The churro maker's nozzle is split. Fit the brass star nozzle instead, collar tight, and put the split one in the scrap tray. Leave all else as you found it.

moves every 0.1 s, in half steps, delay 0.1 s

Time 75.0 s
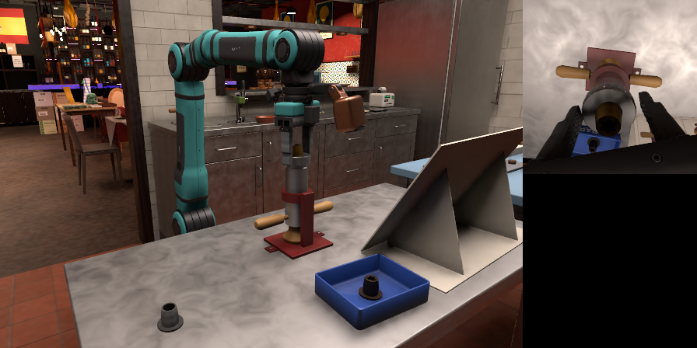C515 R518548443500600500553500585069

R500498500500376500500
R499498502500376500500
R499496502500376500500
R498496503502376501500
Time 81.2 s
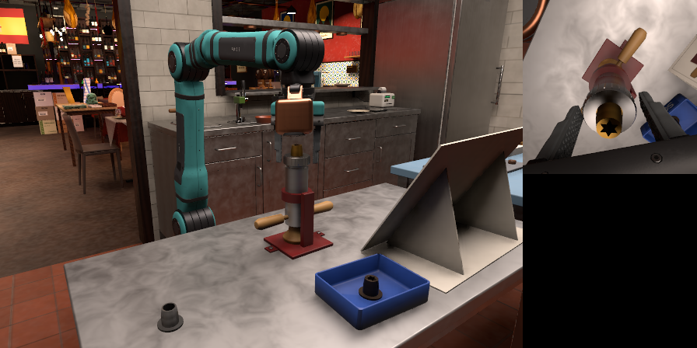C515 R518549443500600500600500502069

R498498503500376500500
R498498503500376500500
R498498503501376498500
R499498502501376498500
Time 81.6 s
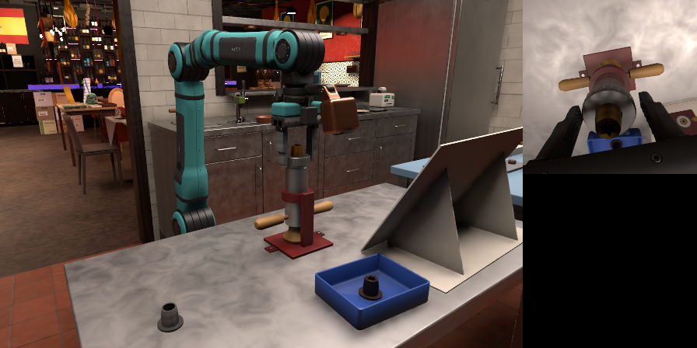C515 R518549443499600500569501572069

R497498501501376498500
R500498500500378500500
R500496500500378500500
R499498502500376500500
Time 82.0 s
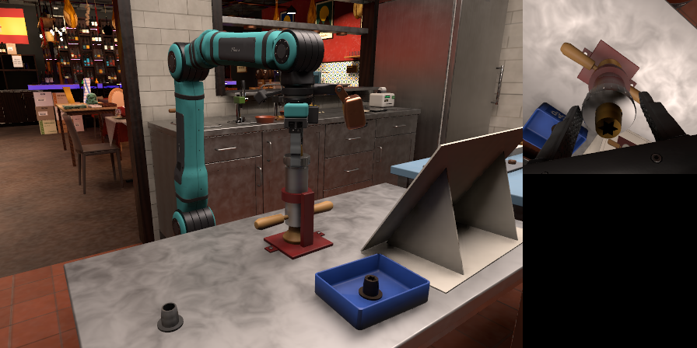C515 R518549443500600500498500600069

R498498503500376500500
R498498503500376500500
R499496502500384500500
R500496500502420501500
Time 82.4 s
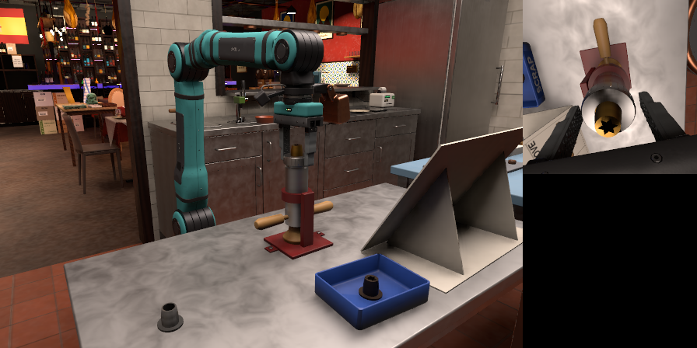C515 R518549443500600499428501569069

R499498502502462501500
R499498502
R499498502500500500460
R499496502500502500460
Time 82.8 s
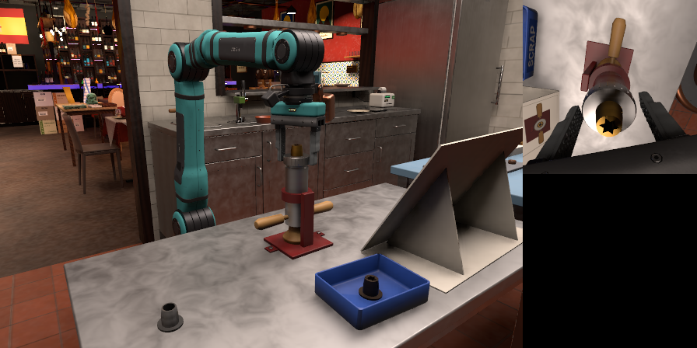C515 R518549443500600500417500556060

R499498502500502500460
R499498502500500500490
R499498502500500500490
R499498502500500500490
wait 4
R499498502500546500500
R499498502500592500500
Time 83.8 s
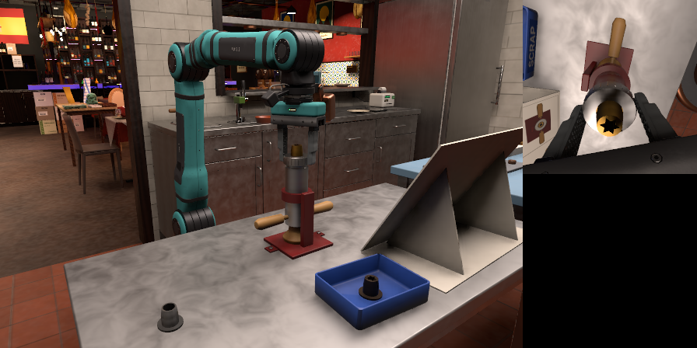C515 R518549443500600500418500557059

R499498502500622500500
R499498502500628500500
R499498502498628499500
R498498503498630499500
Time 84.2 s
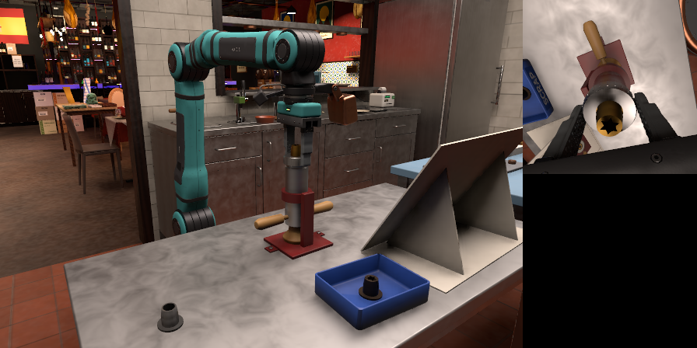C515 R518549443500600500479500598059

R498498503498628499500
R498498503498628499500
R498498503500628500500
R497498505500630500500
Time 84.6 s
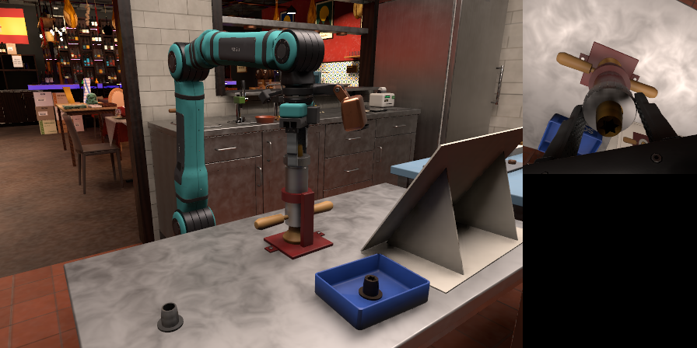C515 R518549443500600500557500583059

R497498505500630500500
R499498506500628500500
R499498506500628500500
R499498506500628500500
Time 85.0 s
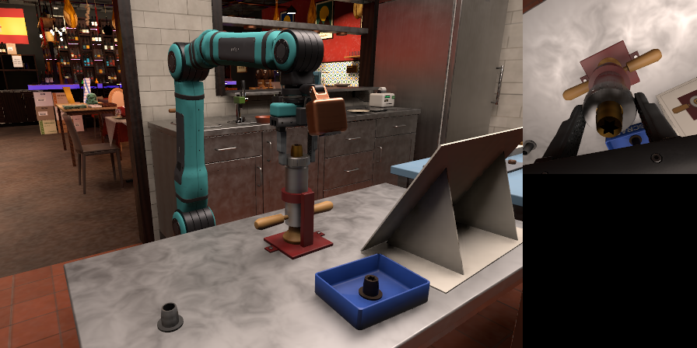C515 R518549443500600500597500525059

R499498506500630500500
R499498506500630500500
R500498507500628500500
R501498505500626500500
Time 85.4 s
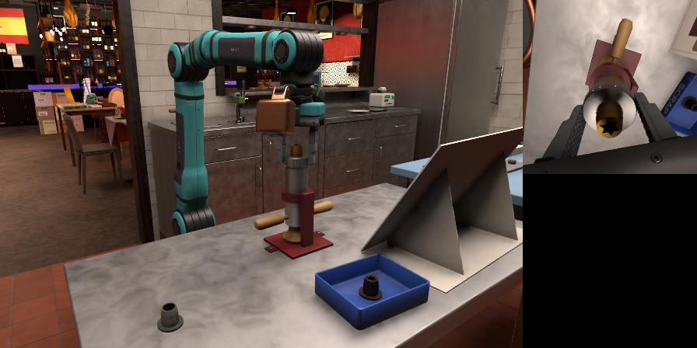C515 R517549443500600499578500437059

R501498505501614498500
R502498504501598498500
R502498504501580498500
R502498504500568500500
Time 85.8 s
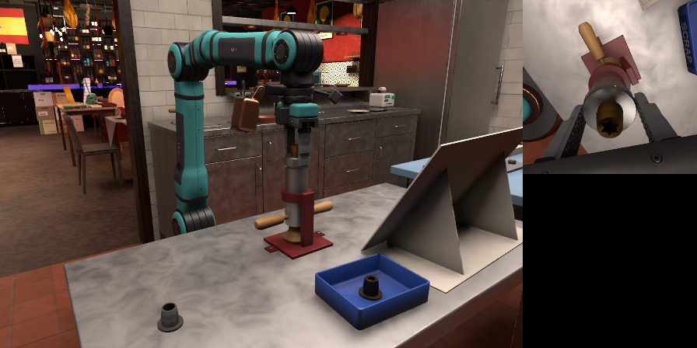C515 R518549443500600500520500402059

R502498504500558500500
R502498504500550500500
R501498503501542498500
R498498503501534498500
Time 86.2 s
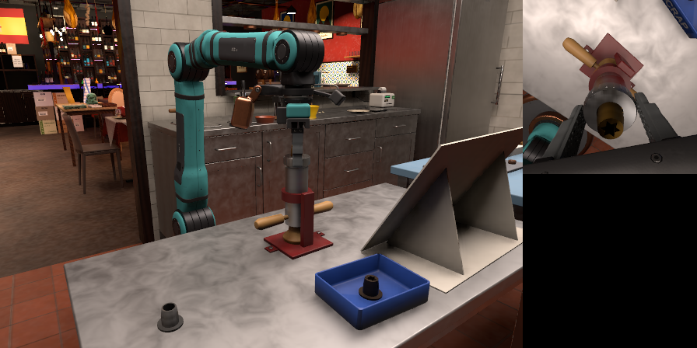C515 R518549443500600500489500401060

R498498503500522500500
hold
hold
hold
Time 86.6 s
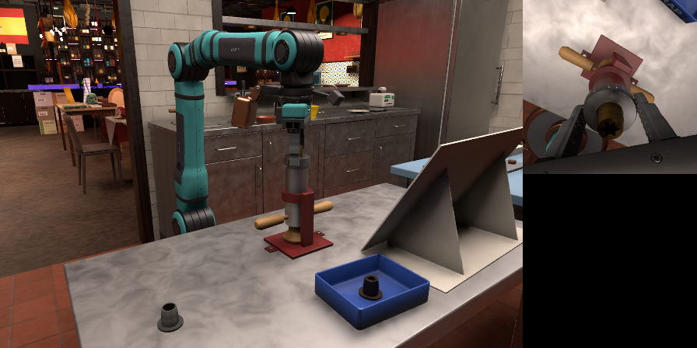C515 R518549443500600500474500403059

hold
R499498502500500500500
hold
hold
hold
R499498502500500500525
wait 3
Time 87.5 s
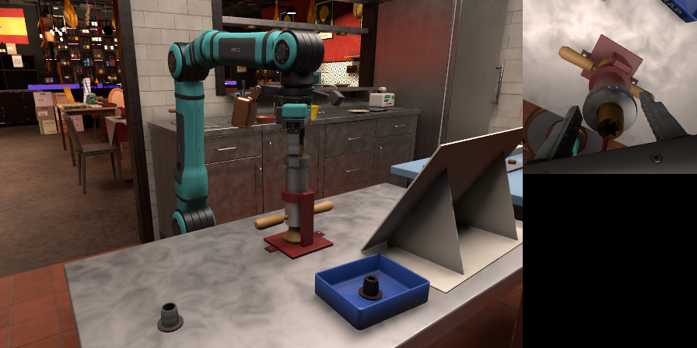C515 R518549443500600500474500403082

R499490502
R498468503500502500500
R497444505
R499424506
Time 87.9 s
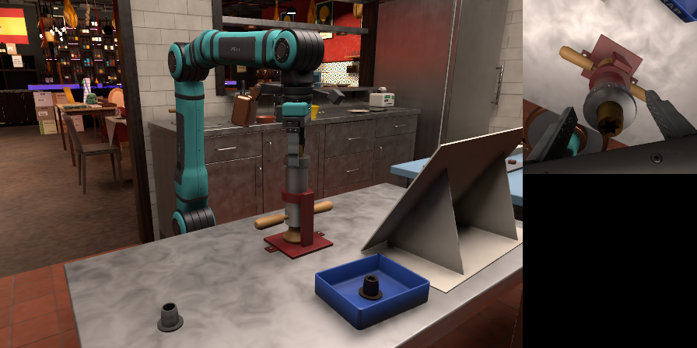C515 R518547443500600500474500403084

R500412504
R496404507
R491404511
R486406520
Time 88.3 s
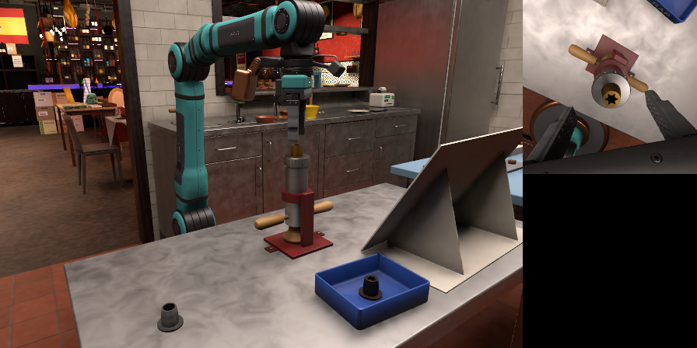C515 R518530444500600500473500404084

R486418524
R484436528
R486458524
hold
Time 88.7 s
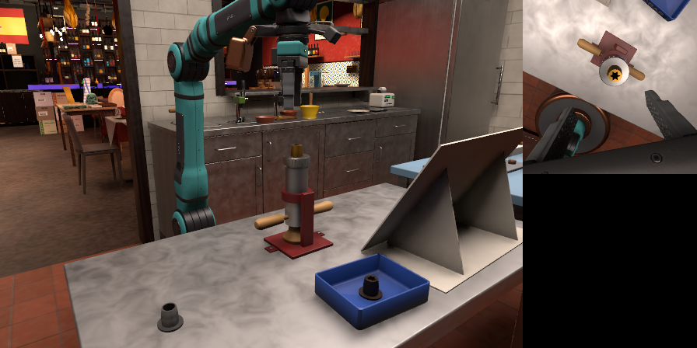C515 R515517448500600500473500404084

R496492507
hold
hold
hold
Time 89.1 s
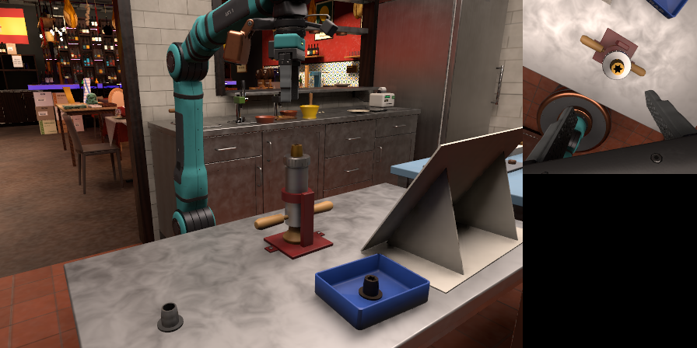C515 R514515449500600500473500404084

hold
hold
hold
hold
